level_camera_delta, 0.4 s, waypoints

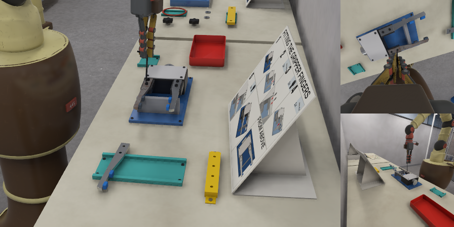R -80 514 1252, -6 100 4, -43 1 -90, 4. Base. Camera 691, -1 50 86, 100 1 0

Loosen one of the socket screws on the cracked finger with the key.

R500500501500574500496 B500500500
